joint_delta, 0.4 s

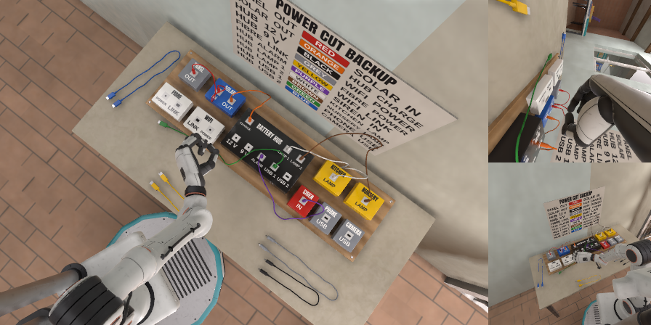R joints -18 17 138 -36 -65 -32, 551 317 147, 83 35 -43, -35 93 7, 0, tips 25 55 154, 26 79 156, 9 62 106, -14 57 94, -30 56 85. Torso joints 487. Base. Camera 529 49 1277, 7 13 -99, 86 -51 0

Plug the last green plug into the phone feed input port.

R388510499576550461501t500500500i500500500m500500500r500500500l500500500
